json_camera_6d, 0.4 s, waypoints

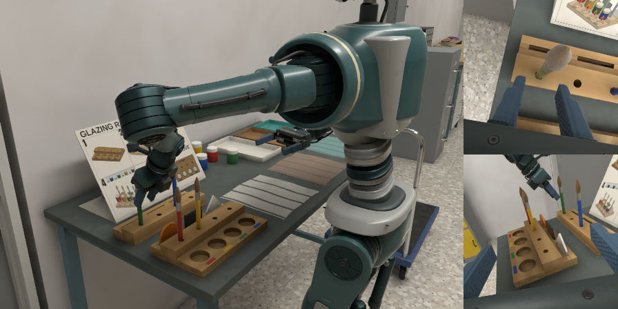R 127 -25 1270, -77 31 -55, -63 -27 73, 110. L -233 120 1082, -40 71 58, 59 -29 75, 36. Base. Camera 614, -1 -94 -35
{"right": {"position": [0.127, -0.025, 1.270], "rotation": [-0.076, -0.914, -0.398, -0.629, -0.266, 0.731], "gripper": 0.110}, "left": {"position": [-0.233, 0.120, 1.082], "rotation": [-0.702, -0.642, 0.306, 0.590, -0.286, 0.755], "gripper": 0.036}, "base": [0.000, 0.000, 0.000]}

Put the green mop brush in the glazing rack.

{"right": {"position": [0.127, -0.025, 1.270], "rotation": [-0.076, -0.914, -0.398, -0.629, -0.266, 0.731], "gripper": 0.110}, "left": {"position": [-0.247, 0.126, 1.096], "rotation": [-0.703, -0.639, 0.311, 0.591, -0.282, 0.756], "gripper": 0.043}, "base": [0.000, 0.000, 0.000]}
